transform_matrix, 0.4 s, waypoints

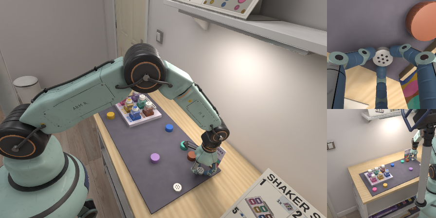R 532 -228 23, 0 0 -100, 100 2 0, 28, tips 0 -19 146, 20 11 146, -21 12 146. Base. Camera 89 -485 685, 49 64 -60, 84 -54 10
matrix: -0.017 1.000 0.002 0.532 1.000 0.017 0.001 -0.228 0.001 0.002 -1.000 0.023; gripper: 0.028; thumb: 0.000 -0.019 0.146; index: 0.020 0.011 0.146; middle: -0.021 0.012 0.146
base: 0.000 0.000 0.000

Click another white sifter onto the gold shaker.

matrix: -0.017 1.000 0.002 0.525 1.000 0.017 0.001 -0.180 0.001 0.002 -1.000 0.070; gripper: 0.013; thumb: 0.000 -0.006 0.139; index: 0.001 0.000 0.136; middle: -0.001 0.002 0.136
